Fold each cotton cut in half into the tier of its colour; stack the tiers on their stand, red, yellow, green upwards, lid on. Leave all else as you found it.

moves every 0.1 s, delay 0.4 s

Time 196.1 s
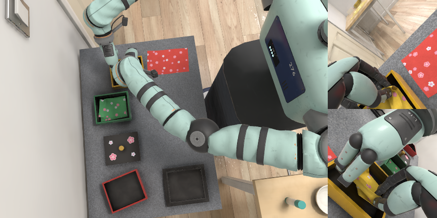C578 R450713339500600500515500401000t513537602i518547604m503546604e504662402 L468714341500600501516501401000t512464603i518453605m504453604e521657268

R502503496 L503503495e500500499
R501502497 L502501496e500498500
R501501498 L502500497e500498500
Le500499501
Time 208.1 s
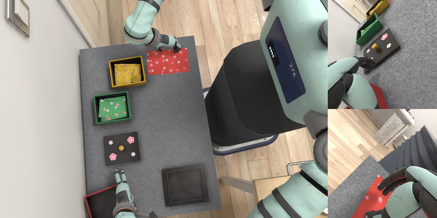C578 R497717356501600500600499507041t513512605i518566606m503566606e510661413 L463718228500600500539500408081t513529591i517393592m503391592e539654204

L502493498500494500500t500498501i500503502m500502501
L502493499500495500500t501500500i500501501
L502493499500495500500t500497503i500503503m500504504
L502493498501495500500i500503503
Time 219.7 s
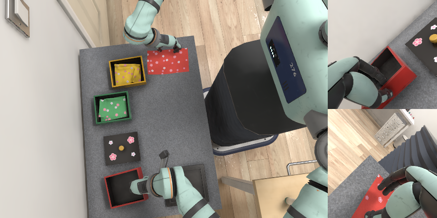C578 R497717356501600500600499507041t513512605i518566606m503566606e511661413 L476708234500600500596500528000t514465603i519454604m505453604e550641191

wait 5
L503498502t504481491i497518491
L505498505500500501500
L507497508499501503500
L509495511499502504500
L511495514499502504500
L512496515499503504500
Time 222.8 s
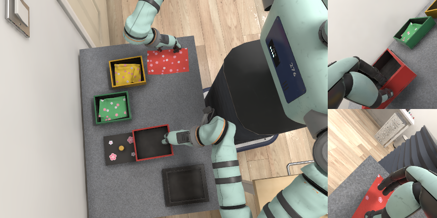C578 R497717356501600500600499507041t513512605i518566606m503566606e510661413 L500707271477597497596523513000t515466603i518454605m505453604e548663202

L503508504
L502510501501501499500
L501508500
L500504500
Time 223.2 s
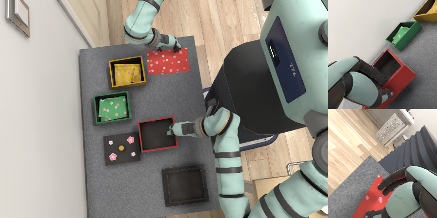C578 R497717356501600500600499507041t513512605i518566606m503566606e510661413 L504711278478597497597523511000t515466603i518454605m505453604e548670207

L501501500500500500500e497497501
L501499500t502482491
hold
hold
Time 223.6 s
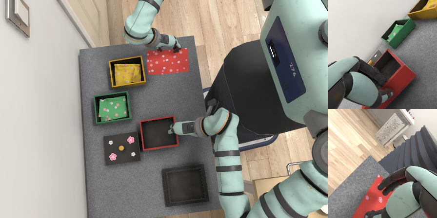C578 R497717356501600500600499507041t513512605i518566606m503566606e510661413 L504715278479598498597521510000t515466603i518454605m505453604e548670208

L501499500
L501500500
L501501500
L501502499
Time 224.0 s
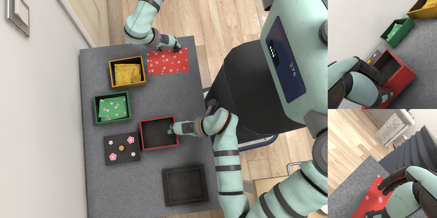C578 R497717356501600500600499507041t513512605i518566606m503566606e510661413 L504715278479598498597521510000t515466603i518454605m505454604e547670208

L500502499
L500502500
L501502500
L501502500
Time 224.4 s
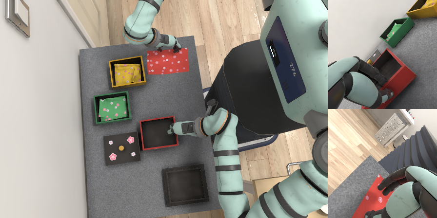C578 R497717356501600500600499507041t513512605i518566606m503566606e510661413 L504716278479598498597521510000t515466603i518454605m505454604e548670208

L501502500
L502502500
L501498500
hold
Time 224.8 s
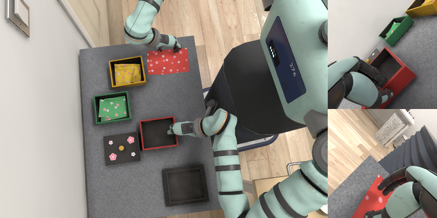C578 R497717356501600500600499507041t513512605i518566606m503566606e510661413 L504718278479598498597521510000t515466603i518455605m504454604e548670208

hold
hold
hold
hold
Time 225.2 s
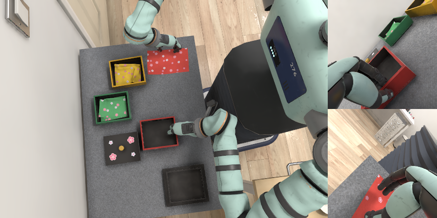C578 R497717356501600500600499507041t513512605i518566606m503566606e510661413 L504718278479598498597521510000t515466603i518455604m504454604e548671208

Lt501490497i499510496m500503499
Lt500501500i500501500m500501500
Li500499500m500499500
Lt500501500i500498500m500498500
Lt500501500m500497500
Lt500501500i500498500
L501499500t500501500
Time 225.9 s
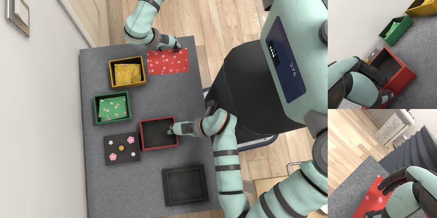C578 R497717356501600500600499507041t513512605i518566606m503566606e510661413 L504718278479598498597521510001t514468603i518454605m505454604e548671208

hold
Lt500505500i500495500m500496500
Lt499506501i500494500m500495500
Lt499506501i500494500m499495501
Lt499504501
hold
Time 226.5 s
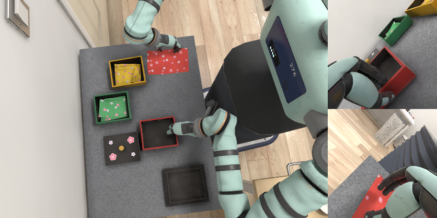C578 R497717356501600500600499507041t513512605i518566606m503566606e510661413 L504718278479598498597521510006t514470603i518451605m505450604e548671208

Lt499502500m500499500
Lm500499500
hold
hold
hold
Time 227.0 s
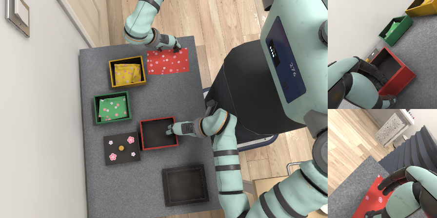C578 R497717356501600500600499507041t513512605i518566606m503566606e510661413 L504718278479598498597521510019t513477604i518444605m504445605e548671208

L501498500
L502496500
L502494500
L501493499
L500493499
L500493500
L501493500i500499500m500499500
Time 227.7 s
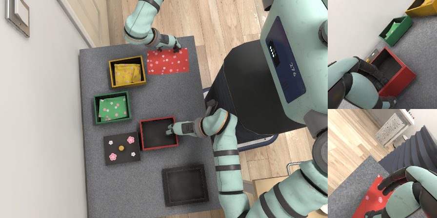C578 R497717356501600500600499507041t513512605i518566606m503566606e510661413 L504717278479598498597521510020t513477604i518444605m504444605e548671208

L501493500
L501493500
L501493501
L501494501
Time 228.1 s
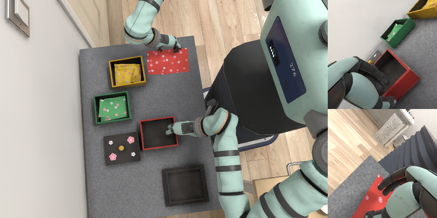C578 R497717356501600500600499507041t513512605i518566606m503566606e510661413 L504715278479598498597521510020t513477604i518444605m504444605e548670208

L501494500
L502493501t500501500
L502493502
L501494502e496498502
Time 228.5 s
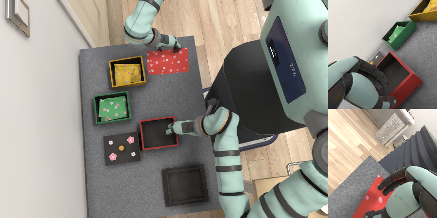C578 R497717356501600500600499507041t513512605i518566606m503566606e510661413 L504712279479598498597521510021t513477604i518443605m504443605e548670208

L501494502e495497502
L501493502
L501494502
L501495502
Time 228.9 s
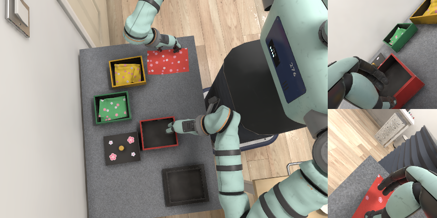C578 R497717356501600500600499507041t513512605i518566606m503566606e510661413 L504710279479598498597521510022t512478604i518443605m504443605e547670208

hold
hold
L501498500t500501500i500499500m500499500
L501498503
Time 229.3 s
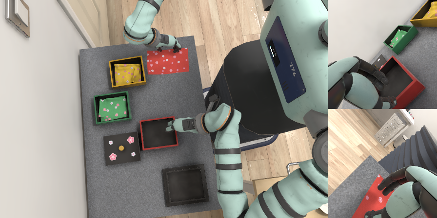C578 R497717356501600500600499507041t513512605i518566606m503566606e510661413 L504708280479598498597521510022t512478604i518443605m504443605e546670209

L501498507500500499500t500502500i500498500m500498500
L500498514500500498500
L499498521500501498500t500502500i500498500m500498500
L498499526500501497500e487508525
L497499529500500497500t500502500i500498500m500498500e486508529
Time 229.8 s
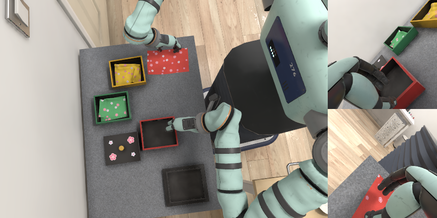C578 R497717356501600500600499507041t513512605i518566606m503566606e510661413 L504707281479598498597521510023t512479604i518443605m504443605e546670210

L497498531501501497500e488508530
L498498530501501496500t500503500i500497500m500498500e490506529
L498498529501501496500m500498500e491505529
L498498528501501497500t501503500m500498500e491503528
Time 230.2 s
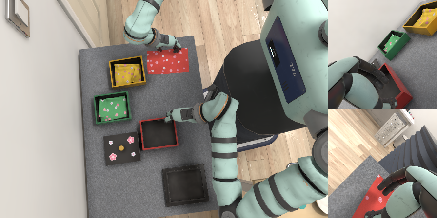C578 R497717356501600500600499507041t513512605i518566606m503566606e510661413 L503707289483598498598517510027t512480604i518441605m504441605e542674218

L497499528500501497500e491501528
L496499530500501498500i500498500m500498500e491499529
L496501531501501498500e492498529
L497502531501500498500t500502500m500498500e493497528
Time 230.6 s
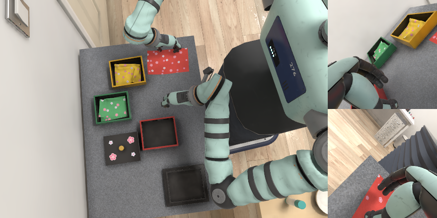C578 R497717356501600500600499507041t513512605i518566606m503566606e510661413 L502707303489599499599511509032t512483604i518438605m504439605e538678232

L498504531501500498500e493496528
L498506530501501498500t500502500i500499500m500498500
L497507528501501497500
L498509526501501497500i500498500e492488522
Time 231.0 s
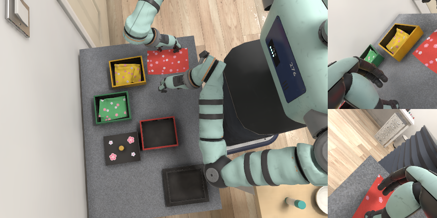C578 R497717356501600500600499507041t513512605i518566606m503566606e510661413 L500708317493600499599507508035t513484604i518436605m504436605e534678246

L498510521e488482517
L498509516e489483513
L499507510501500500500e492487509
L500505504e495492504
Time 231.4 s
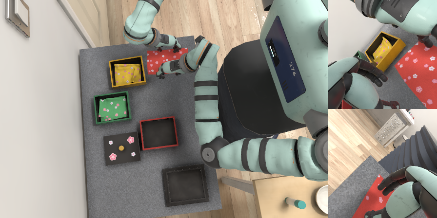C578 R497717356501600500600499507041t513512605i518566606m503566606e510661413 L499711331498600499600502507039t513486604i518435605m504435605e532677259

L501502501e497496501
hold
hold
hold
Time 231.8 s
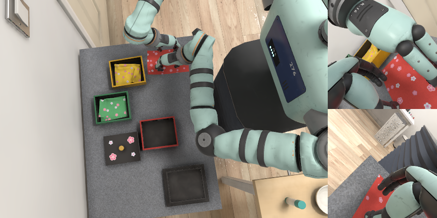C578 R497717356501600500600499507041t513512605i518566606m503566606e510661413 L498716339499600499600501507040t513486604i518434605m504434605e528670265

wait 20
Lt500501500
Lt500504501i500496501m500498500
Lt500511502i499490502m500492501
Lt500518500i500482500m500484500
Lt500519499i500484499m500480500
Lt500514498i500488498m500483499
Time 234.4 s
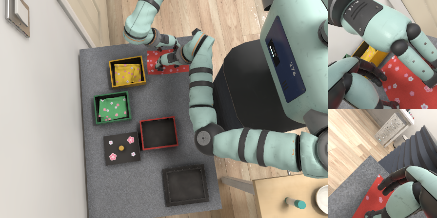C578 R497717356501600499600499507041t513512605i518566606m503566606e510661413 L498717339499600500600501507041t513487604i518433605m504434606e528669266

Lt500508498i500493498
Lm500496499
hold
Lt500493501i500504501m500503500
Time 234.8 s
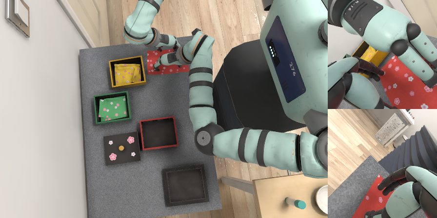C578 R497717356501600499600499507041t513512605i518566606m503566606e510661413 L498717339499600500600501507077t513506605i518415606m503417606e528669266

Li500505500m500505500e497496500
R501499499 Lt500491501i500507500m500508500
R502500499 Lt500494500i500507499m500512500e495491500
R502501498 L501499499t500492500m500512500
R502501498 Lt500489500i500507499m500512500e495491500
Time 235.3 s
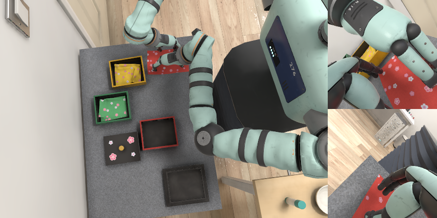C578 R497717356501600499600499507041t513512605i518566606m503566606e510661413 L498717339499600500600501507081t513507604i518415606m503412605e527669266

R502501499 L501499499500500499500t500488500i500510500m500511500
R501502499 L500500499t500495500i500503500m500501500e495491501
R501503499 L501501499i500501500m500501500e495491501
R501502500 L501501499t500501500i500500499m500501500
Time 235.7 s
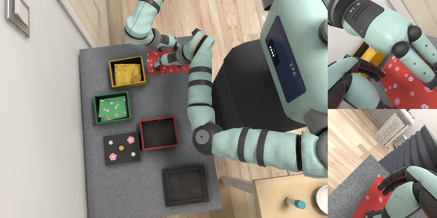C578 R497718356501600499600499507041t513512605i518566606m503566606e510662412 L498717339499600500600501507063t513499604i518424606m503423605e526666266

R501502500 L501502500t500495500i500505500m500504500
R501502499 L501503500t500498500i500502500m500502500
R501501499 L501504500t500498500i500502500
R501500500 L501504499t500493499i500505499m500503499
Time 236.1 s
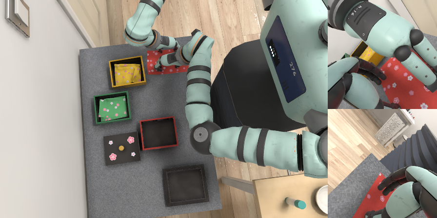C578 R497719356501600500600499507041t513512605i518566606m503566606e511663412 L498718339500600500600500507048t513490604i518430605m503430605e524663266

R501500500 L502503499t500498500i500502500m500501500
Lt500493499i500505500m500503500
L501499500t500503500i500498500m500500501
Li500498500
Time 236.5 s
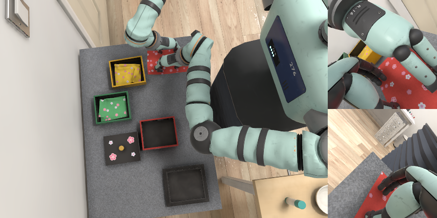C578 R497721356501600499600499507041t513512605i518566606m503566606e511664412 L498720339500600500600500507043t513488605i518433605m504432605e524663267

hold
L501499499
R500499500
R500500500 L502500499
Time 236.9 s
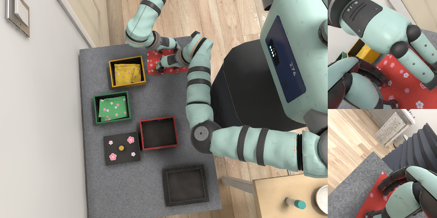C578 R497721356501600499600499507041t513512605i518566606m503566606e511664412 L498721339500600500600500507035t513483604i518437605m504435605e525664267

R500500499
R501500499 L501500500
R501500499 L501501500
Lm500500499
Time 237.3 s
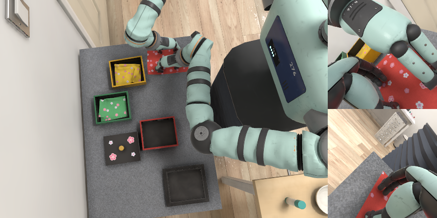C578 R497721356501600500600499507041t513512605i518566606m503566606e511664411 L498722339500600500600500507041t513487604i518434605m504434606e525664267

L502500499
Lm500501500
Rm500499500
Rt500501499m500499499 L501500499i500501500
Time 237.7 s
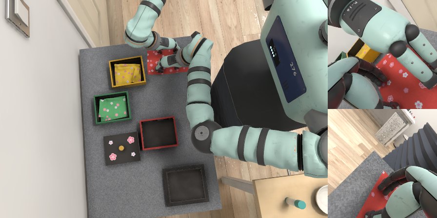C578 R497722356501600500600499507041t513512605i518566606m503566606e511664411 L498722339500600500600500507041t513487604i518434605m503434605e525664267

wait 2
R501500499 Li500501501
Rm500501501
R501500500500500501500t500499501i500499500
hold
Rt500500501m500499500 Li500503500
Rt500503500i500498500 Lt500497500m500501500
Rt500508499i500495500m500497500 Lt500493500i500506499m500502500
Rt501513498i500492499m500496499 Lt500489499i500508499m500504500
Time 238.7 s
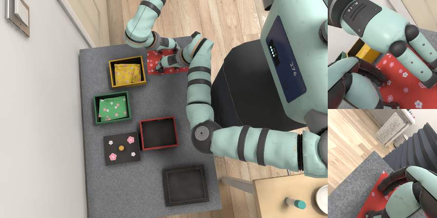C578 R497722356500600500600500507040t513513604i518566605m503566605e511664411 L498722339499600500600501507041t513487604i518434606m503434605e525664267

Lt500490498i500509498m500504499
Rt501510498i500490498m500495499 Lt501489498i500511498m500505499
Rt500503499i500492499 Lt500494499i500507499
Rm500497500 Lt500497500
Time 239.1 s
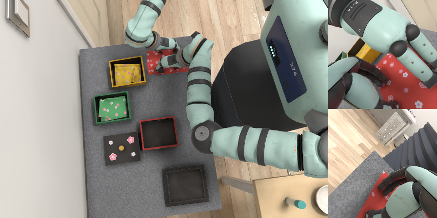C578 R497722356500600500600500507033t513519604i518566606m503564605e512664411 L498722339499600500600501507034t513482604i518436605m503436605e525664267

R501499499t499498501 Lt500501500m500504500
Rt499497501i500498500m500500501 Lt500503501
Rt499497501 L501500500
R500500499t500497501m500500501 Lt500503502i500499501
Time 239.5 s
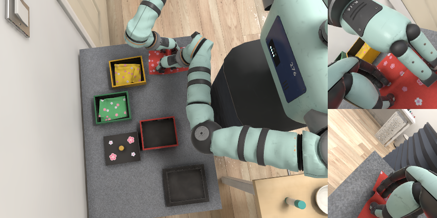C578 R497722356500600500600500507020t514527602i518560605m503559604e512664411 L498722339500600500600500507019t513473602i518445604m503439604e525664267

Lt500503501
Lm500500501
Rt500498500 L501501499i500500501m500501501
L501501499i500499500
Rt500497500i500500501 Lt499503500i500498500m500499500
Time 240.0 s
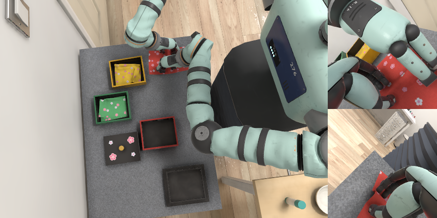C578 R497722356500600500600500507023t513523604i518559605m504559605e511664411 L498722339500600500600500507019t513475604i518445604m503442604e525664267

Rt500497501i500501501m500501501 Lt499504500i500496500m500498500
Rm500500501 L502500499t499502501i500497501m500499501
Rt500501500i500499500m500499500 Lt500503501
Rt500506499i499496499m500497499 Lt500502501i500497501
R501500500t501509498i499494499m500496499
Rt500507499m500497499
Rt500503500i500496500
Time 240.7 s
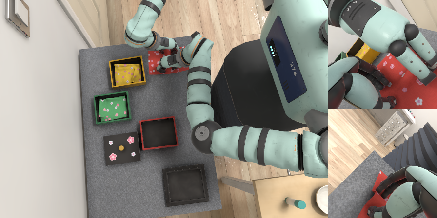C578 R497722356500600500600500507026t513520604i518559605m504559605e511664411 L498722339500600500600500507023t513478604i517444605m503442605e525664267

Rt500499500 Lt500502500i501497500
Rt500497501i500498500m500500501
L501500499i501497501
R501499499i500499500 L501498500t500503500i500497501m500499500
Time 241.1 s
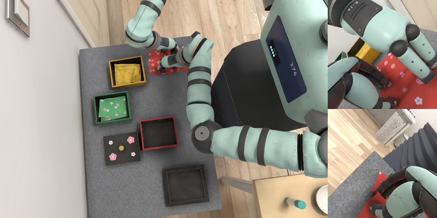C578 R497722356500600500600500507017t513527603i517557605m504556605e511664411 L498722339500600500600500507024t513479605i517443605m503442605e525664267

R501497499m500499500 L501496500t500503500i500497500m500498500
R500496500 L501496499500501501500t500501500i500498500m500499500
R501496500t500499500 Lt500503500i500497500m500496500
R501497499501500499500 L502497499500500501500t500500501i500501500m500499500
